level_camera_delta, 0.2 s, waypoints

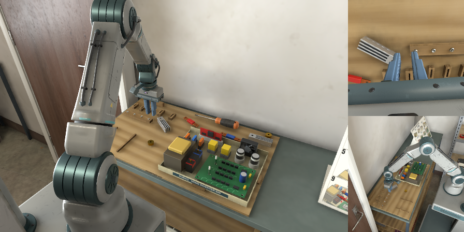R -114 628 929, 0 100 0, -88 0 47, 19. Base. Camera 702, -1 57 82, 100 2 0

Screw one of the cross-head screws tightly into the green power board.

R487523515501500500500 B500500500
